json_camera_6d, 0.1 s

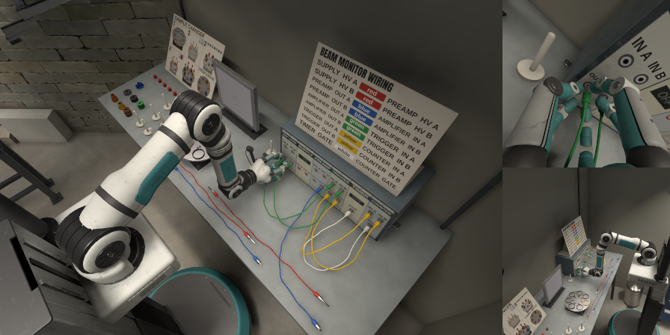R 115 -22 1212, 75 -37 54, 60 72 -35, 29, tips 0 -22 146, 23 -7 146, 14 18 147, -14 19 147, -21 -7 147. Base. Camera 1064, -7 -56 -82
{"arm": {"position": [0.115, -0.022, 1.212], "rotation": [0.263, -0.591, -0.763, 0.601, 0.719, -0.349], "gripper": 0.029, "thumb": [0.000, -0.022, 0.146], "index": [0.023, -0.007, 0.146], "middle": [0.014, 0.018, 0.147], "ring": [-0.014, 0.019, 0.147], "little": [-0.021, -0.007, 0.147]}, "base": [0.000, 0.000, 0.000]}

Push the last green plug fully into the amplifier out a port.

{"arm": {"position": [0.116, -0.023, 1.212], "rotation": [0.264, -0.590, -0.763, 0.601, 0.719, -0.348], "gripper": 0.020, "thumb": [0.000, -0.017, 0.146], "index": [0.019, -0.006, 0.146], "middle": [0.011, 0.014, 0.147], "ring": [-0.010, 0.014, 0.147], "little": [-0.015, -0.005, 0.147]}, "base": [0.000, 0.000, 0.000]}
